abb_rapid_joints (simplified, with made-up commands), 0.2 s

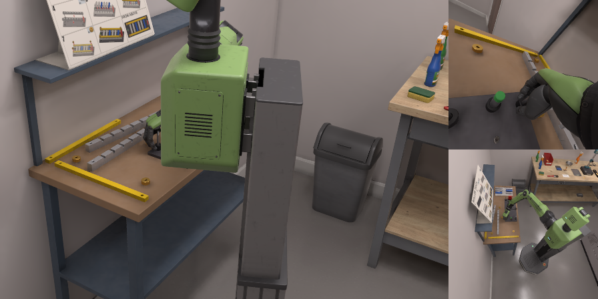R joints -57 82 68 38 61, 259 -578 25, 2 1 -100, 90 43 2, 14, tips 15 32 124, 24 60 125, 7 61 125, -10 44 55. Torso joints 811. Base. Camera -71 1086 964, 5 -87 -49, -99 -9 5
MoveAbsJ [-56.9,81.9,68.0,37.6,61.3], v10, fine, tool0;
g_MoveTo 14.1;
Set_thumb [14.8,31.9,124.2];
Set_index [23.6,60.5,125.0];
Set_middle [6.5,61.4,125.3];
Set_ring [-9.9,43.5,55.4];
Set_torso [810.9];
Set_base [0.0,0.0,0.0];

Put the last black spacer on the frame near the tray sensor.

g_MoveTo 0.3;
Set_thumb [14.8,36.9,123.2];
Set_index [23.6,58.5,125.0];
Set_middle [6.5,58.4,124.3];
Set_ring [-9.9,43.5,55.3];
